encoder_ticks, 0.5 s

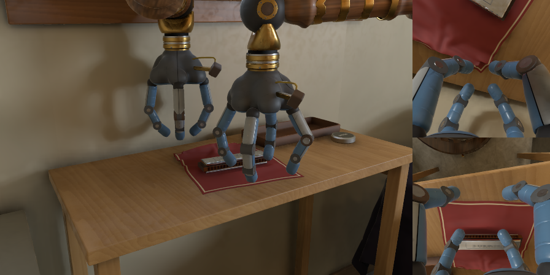R joints -12 24 -72 77 23 -86 24, 348 239 801, 0 -1 -100, 55 83 -1, 100, tips 0 -60 179, 59 0 179, 0 60 178, -59 0 179. L joints -87 -27 78 96 26 -89 5, 524 379 829, 0 0 -100, -100 10 0, 43, tips 0 31 179, 31 0 179, 0 -31 179, -31 0 179. Torso joints 578. Base. Camera -301 459 1059, 94 -16 -29, -17 -98 -1
1910,2326,1227,2929,2310,1067,2326,100,0,-60,179,59,0,179,0,60,178,-59,0,179,1056,1742,2930,3141,2343,1031,2109,43,0,31,179,31,0,179,0,-31,179,-31,0,179,578,0,0,2048

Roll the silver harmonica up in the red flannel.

1871,2347,1245,2869,2330,1113,2321,100,0,-59,179,59,0,179,0,60,178,-59,0,179,1057,1742,2930,3142,2343,1030,2110,43,0,31,179,31,0,179,0,-32,179,-32,0,179,578,0,0,2048
